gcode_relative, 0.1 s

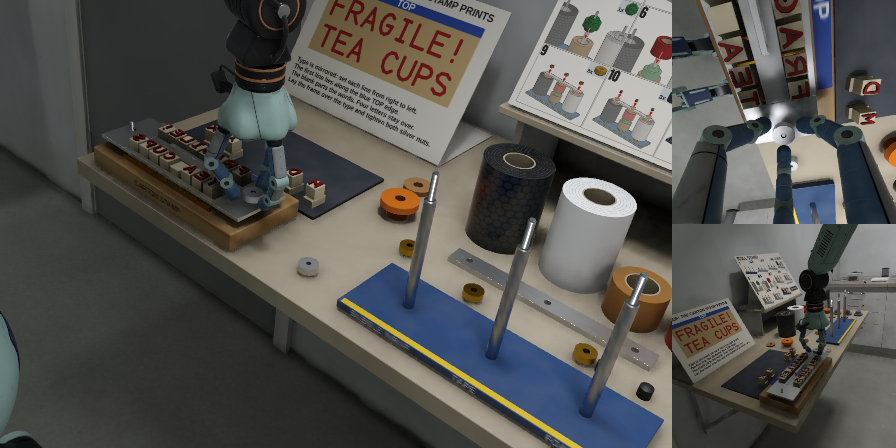R 363 -100 65, 0 0 -100, 76 -65 0, 34, tips 0 -25 147, 21 12 146, -22 13 146. Base. Camera -232 -695 589, 66 50 -56, 66 -74 11

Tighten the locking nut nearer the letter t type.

G91 G1 X0.0 Y0.0 Z0.0 A0.1 B-0.1 C12.3 S34.4
